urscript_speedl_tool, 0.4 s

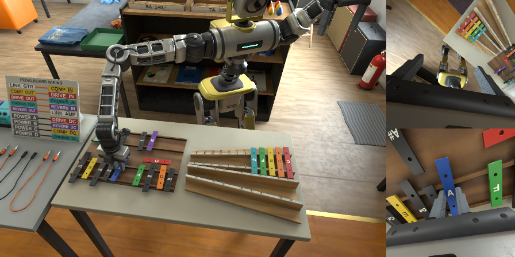R -304 825 611, 0 100 0, 96 0 -27, 22. L 437 315 750, 0 100 0, -94 0 -34, 110. Base. Camera 852, 0 70 71, 100 0 0

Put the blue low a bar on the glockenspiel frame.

speedl(in_tool([0.001, 0.003, -0.044, 0.00, 0.00, 0.00]), a=5) # right
rq_move(254) # right
speedl(in_tool([0.000, 0.000, 0.000, 0.00, 0.00, 0.00]), a=5) # left
rq_move(0) # left
set_base([0.000, 0.000, 0.000])
